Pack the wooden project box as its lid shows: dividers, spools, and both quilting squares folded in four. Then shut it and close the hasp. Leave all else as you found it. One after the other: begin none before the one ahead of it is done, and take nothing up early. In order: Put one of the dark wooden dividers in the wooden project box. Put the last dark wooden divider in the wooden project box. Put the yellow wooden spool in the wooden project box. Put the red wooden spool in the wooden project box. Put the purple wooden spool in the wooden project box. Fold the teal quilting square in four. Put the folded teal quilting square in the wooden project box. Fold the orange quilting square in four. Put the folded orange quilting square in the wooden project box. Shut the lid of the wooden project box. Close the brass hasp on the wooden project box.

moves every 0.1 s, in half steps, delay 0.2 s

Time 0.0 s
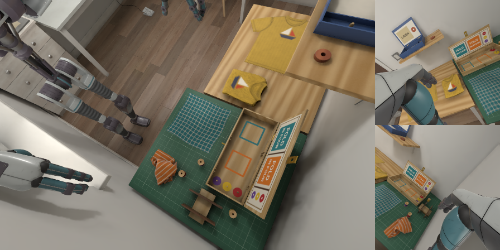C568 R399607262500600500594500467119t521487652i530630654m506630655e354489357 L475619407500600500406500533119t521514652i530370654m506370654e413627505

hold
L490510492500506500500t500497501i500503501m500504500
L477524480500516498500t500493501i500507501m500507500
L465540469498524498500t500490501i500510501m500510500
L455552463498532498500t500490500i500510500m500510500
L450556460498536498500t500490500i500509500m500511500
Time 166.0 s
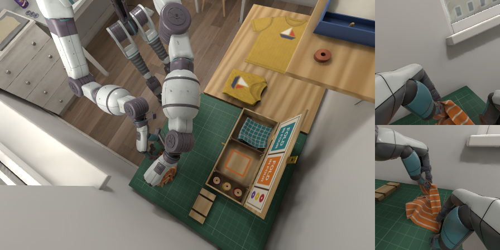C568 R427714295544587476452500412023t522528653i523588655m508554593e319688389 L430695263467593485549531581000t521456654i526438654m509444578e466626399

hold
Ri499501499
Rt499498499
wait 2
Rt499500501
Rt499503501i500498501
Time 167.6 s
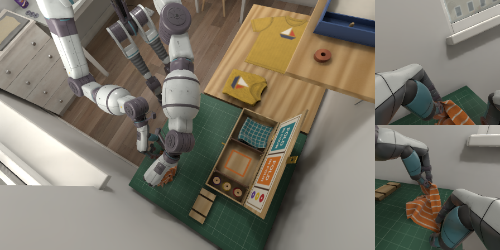C568 R428714295544587476452500412015t522532654i523579655m508554593e319688389 L431695263467593485549531581000t520456654i526438654m509444578e466626399

Ri501494500
Rt499507499i501494500
Rt499509499i501494500
Ri501494500 Lt504471489
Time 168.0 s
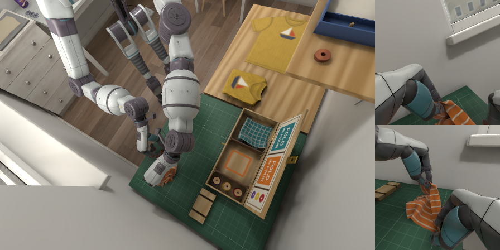C568 R428714295544587476452500412009t523534654i524572655m508554593e319688389 L431695263467593485549531581000t520456654i526438654m509444578e466626399

Rt498507499i500494499
Rt498507499i500494499
Rt498507499
Rt498507499i500497499
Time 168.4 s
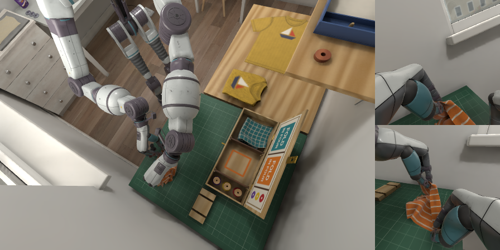C568 R428714295544587476452500412000t523540654i525565655m508554593e319689389 L431695263467593485549531581000t520456654i526438654m509444578e466626399

Rt498507499
Rt498507500
Rt498507499i500499500
Rt498509499
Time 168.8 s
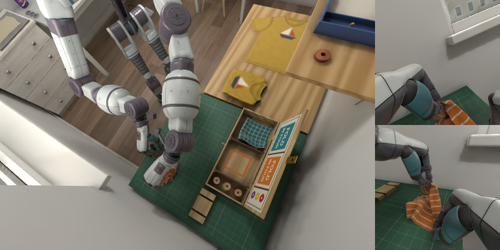C568 R428714295544587476452500412000t523543654i525562654m508554593e319689389 L431695263467593485549531581000t520456654i526438654m509444578e466626399

Rt498510499
hold
Rt499511496i501494498
R497504497t500521492i503483493m500500497 L502500500
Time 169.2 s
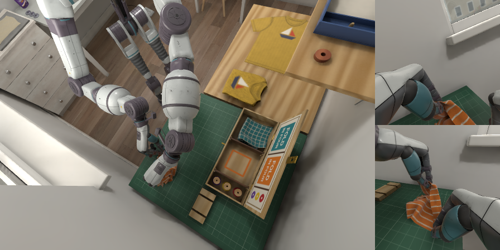C568 R428714295544587476452500412000t523546656i525564655m508554593e319689389 L431695263467593485549531581000t520456654i526438654m509444578e466626399

R495484497496502501500t501530488i505474489m500499496 L504488501502500498500
R491460498494502499500t501533487i505473487m500500496 L507474505505498495500
R488436501491500498500m500500496e481490490 L510458510507496492500
R484424503491500498500t503530488m500500496e476486485 L512454516507496492500
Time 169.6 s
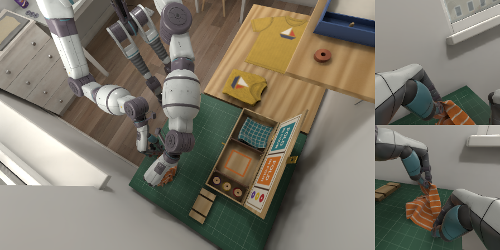C568 R427711295544586474451499413000t522548654i525562654m508554590e318688389 L431694263468594486549530582000t520456654i526438654m509444578e470625399

R484418503492500500500t502527490i504475489m500500496e482484481 L514450519509496492500
R484416503494500501500t503529488i505472487m500500496e491484479 L515446523509496492500
R483412506499500506500m500500496e500482469 L521440530509498492500
R480406512504500511500m500500496e507478458 L527438539509500494500
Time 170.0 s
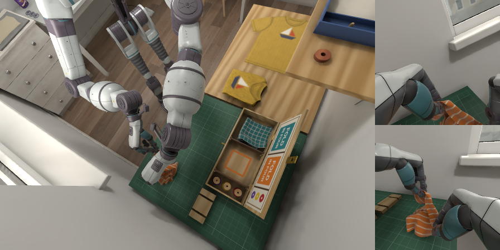C568 R424695295545584469451494413000t522550654i526564655m508554584e315685386 L434684266474596490548522585000t520456654i526438654m509444578e483615402

R481400514507500513500e517474447 L533432546509500494500
R481400516507500515500m500501498e524472442 L533430548511500494500e563450527
R483408514508500517500m500502498e530472440 L531432547511500494500
R482416512509502514500e530470442 L527440539509500494500
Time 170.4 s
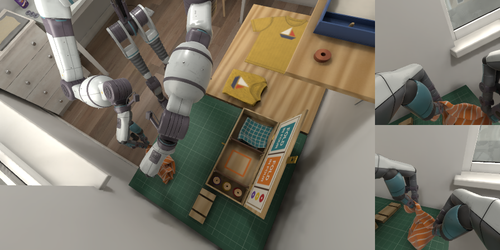C568 R420675298539587471451493413000t521550654i525564655m508554580e317680376 L440670275480598495548514586000t520456654i526438654m509444578e498603407

R488434509508502510500 L520452528
R491456506506500509500 L512470520505502497500
R497480503 L506486511
R498492500t502523491i504477490 L503492503502500500500
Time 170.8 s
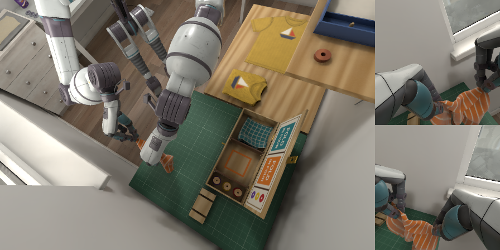C568 R416659301530592475451493413000t521550654i525564655m508556578e322675367 L445658284484599500549508587000t520456654i526438654m509444578e506595411

Rt502516494i503484494m500500499
Rt501515495i502485495
hold
Rm500500501
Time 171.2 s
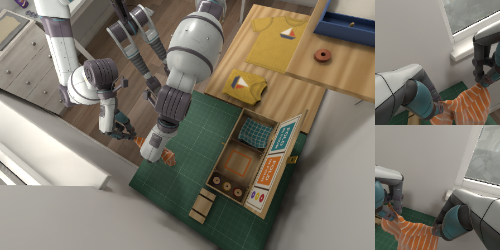C568 R416658301530592476451493413000t521550654i526564655m508556578e322675366 L446658284485599501548507587000t520456654i526438654m509444578e506594411

Rt502516495
hold
hold
hold
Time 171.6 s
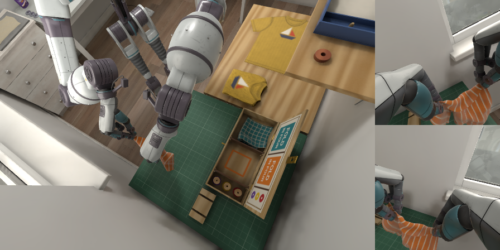C568 R416658301529592476451493413000t521549654i525563655m508556578e322675366 L446657284485599501549507587000t520456654i526438654m509444578e506594411

hold
hold
hold
hold
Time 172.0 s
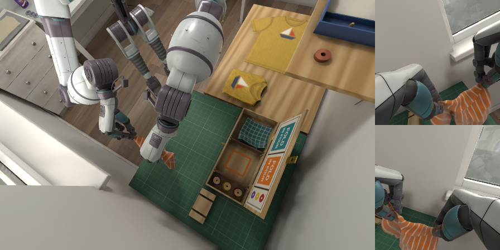C568 R416658301529592476451493413000t521549654i525563655m508556579e322675366 L446657284485599501549507587000t520456654i526438654m509444578e506594411

hold
hold
hold
hold
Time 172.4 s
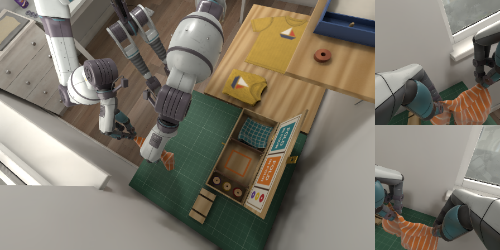C568 R416658301529592476451493413000t521549654i525563655m508556579e322675366 L446657284485599501549507587000t520456654i526438654m509444578e506594411

hold
hold
hold
hold
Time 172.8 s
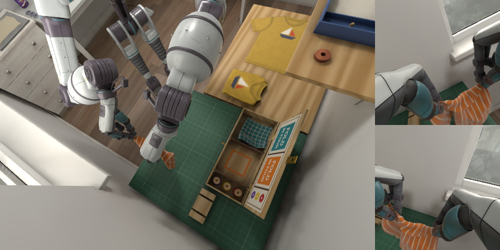C568 R416658301529592476451493413000t521549654i525563655m508556579e322675366 L446657284485599501549507587000t520456654i526438654m509444578e506594411

hold
hold
hold
hold
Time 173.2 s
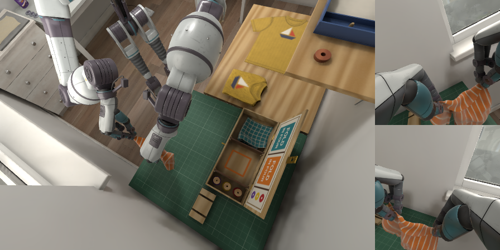C568 R416658301529592476451493413000t521549654i525563655m508556579e322675366 L446657284485599501549507587000t520456654i526438654m509444578e506594411

hold
hold
hold
hold
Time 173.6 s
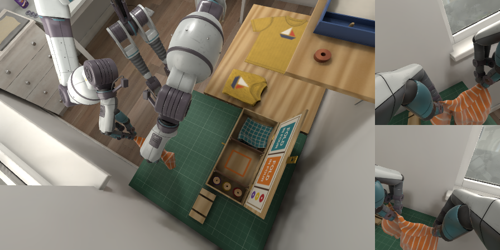C568 R416658301529592476451493413000t521549654i525563655m508556579e322675366 L446657284485599501549507587000t520456654i526438654m509444578e506594411

hold
hold
hold
hold
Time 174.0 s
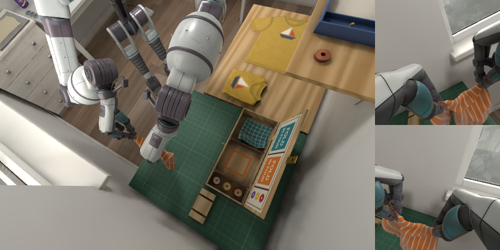C568 R416658301529592476451493413000t521549654i525563655m508556579e322675366 L446657284485599501549507587000t520456654i526438654m509444578e506594411

hold
hold
hold
hold
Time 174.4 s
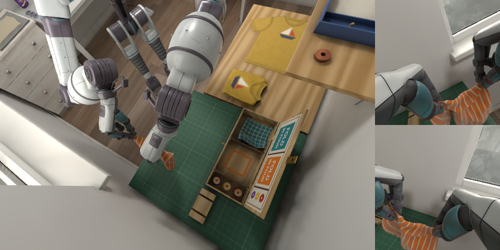C568 R416658301529592476451493413000t521549654i525563655m508556579e322675366 L446657284485599501549507587000t520456654i526438654m509444578e506594411

hold
hold
hold
hold
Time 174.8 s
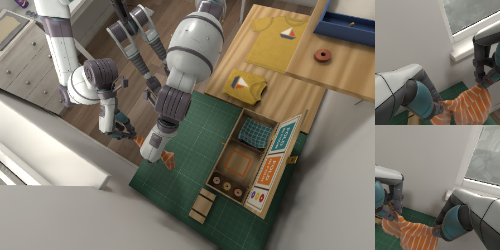C568 R416658301529592476451493413000t521549654i525563655m508556579e322675366 L446657284485599501549507587000t520456654i526438654m509444578e506594411

hold
hold
hold
hold
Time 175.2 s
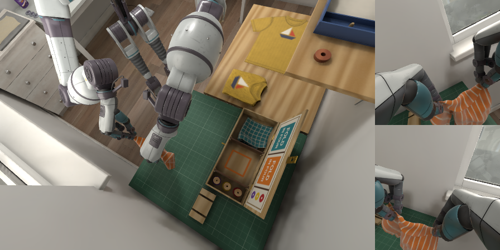C568 R416658301529592476451493413000t521549654i525563655m508556579e322675366 L446657284485599501549507587000t520456654i526438654m509444578e506594411

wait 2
Lt503474491i504524489
Lt503480494i503518493
Lt502484495i502514494
Lt502487497i502511496
Lt502490497i502509497
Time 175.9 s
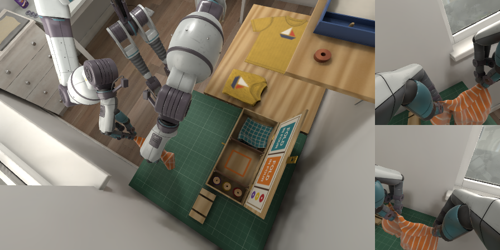C568 R416658301529592476451493413000t521549654i525563655m508556579e322675366 L446657284485599501549507587000t520456654i525438654m509444578e506594411

Lt502492498i502508497
Lt502493498i501507497m500501502
Lt501493498m500501503
Lt501493498i500504499m500501504
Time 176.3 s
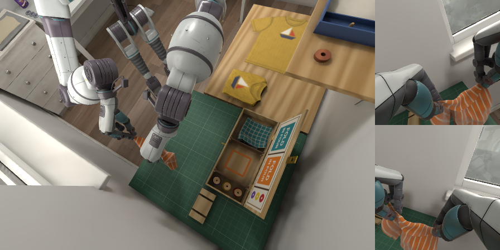C568 R416658301529592476451493413000t521549654i525563655m508556579e322675366 L446657284485599501549507587000t521457654i526438654m509444579e506594411

Li500503499m500500504
L502500500m500500504
R498500500 L509500496500500498500t501494499i500503499m500500504
R497500503 L517500492499500496500
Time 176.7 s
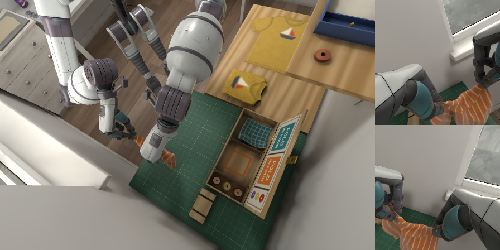C568 R416658301529592476451493413000t521549654i525563655m508556579e322675366 L446657284485599501549507587000t520458654i526439654m509445583e506594411

R497500505500500502500 L521498491497500497500m500500502
R495500505 L522498489497500497500m500500502
R495500505 L524500489497500497500
R495500505502500502500 L520502489497500497500
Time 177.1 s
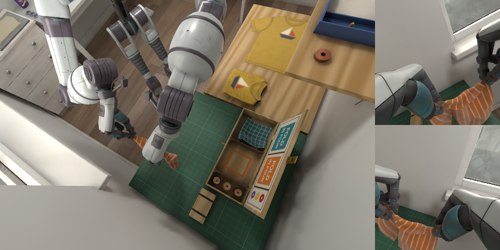C568 R415658302529593476452493413000t521549654i525563655m508556579e322675366 L449657283487599500549507587000t520457654i525438654m509445587e506594411

R495500505 L521502491497498495500
R495498505 L523500491i500503499
R495500505500500502500 L523498491499500494500
R495500505t502518494i503485494 L523500491499500494500
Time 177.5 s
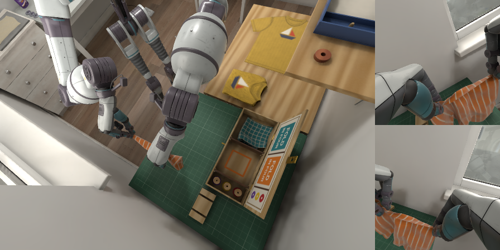C568 R414658303528593477452493413000t521549654i525563655m508556579e321675366 L454658280490599498549507587000t520457654i525438654m509445588e506594411

R495500505500502502500t502520493i503482493 L524500489497500495500
R493500506t503523492i504480492 L525500491m500500501e500494498
R497500503500500502500t503526491i504478491 L517500494
Rt502520493i503484494
